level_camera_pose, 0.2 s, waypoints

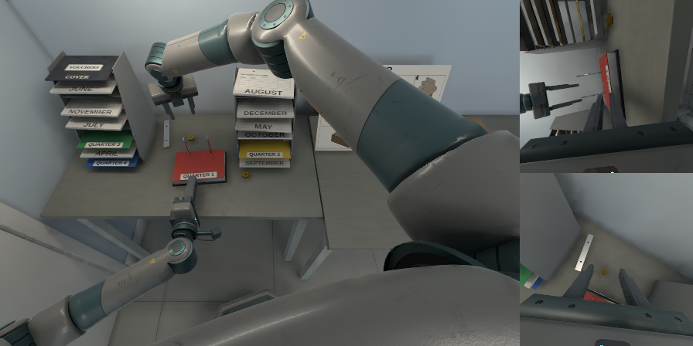R -271 572 641, -14 93 35, 93 0 37, 61. L -219 665 411, -9 22 97, 2 98 -22, 14. Base. Camera 715, 0 83 56, 100 0 0
R432643410486593535593500537061 L445666353491522597502598478014 B500500500

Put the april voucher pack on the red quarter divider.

L431665353493520598502598480014
